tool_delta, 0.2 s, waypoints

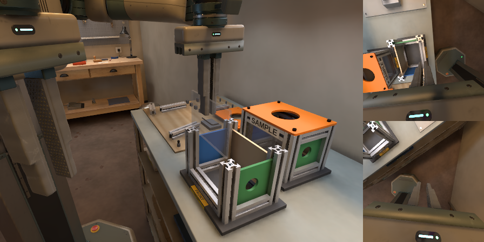R -152 149 193, 0 100 0, -32 0 -95, 20. L 54 163 431, 0 100 0, -92 0 -39, 5. Base. Camera 422, -1 41 91, 100 3 0

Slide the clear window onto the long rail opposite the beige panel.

R500500500500500500500 L497497507501500500495 B500500500
